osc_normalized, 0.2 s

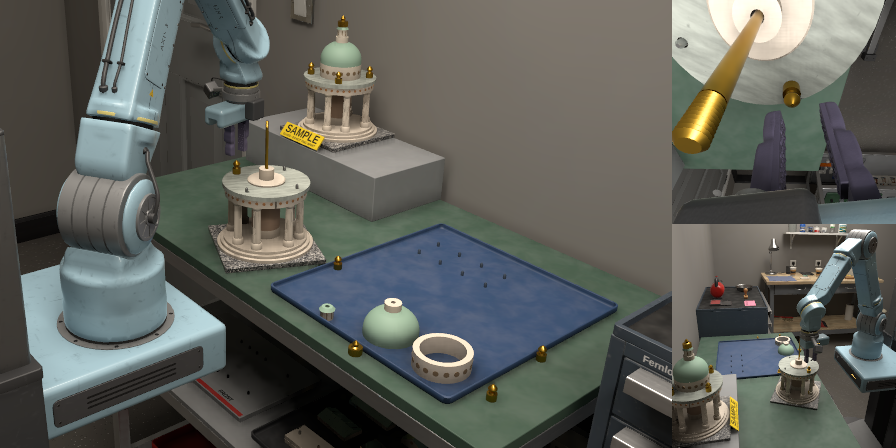R 447 232 196, 0 1 -100, -97 -26 0, 24. Camera -429 -1001 729, 61 67 -42, 75 -66 5

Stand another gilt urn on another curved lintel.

[-0.199, -0.125, 0.075, 0.000, 0.000, 0.000, 0.32]
